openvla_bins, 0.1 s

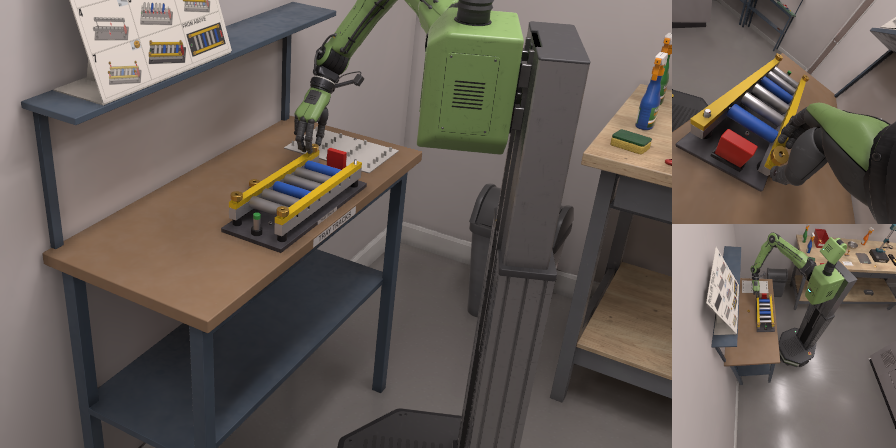R -59 -203 2149, -5 87 49, -51 40 -76, 38, tips 15 21 124, 24 74 125, 6 73 125, -10 40 66. Base. Camera 964, 5 -87 -49

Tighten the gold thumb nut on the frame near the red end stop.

128 128 127 133 110 118 100 128 128 128 128 128 128 128 128 128 128 128 128 128 128 128
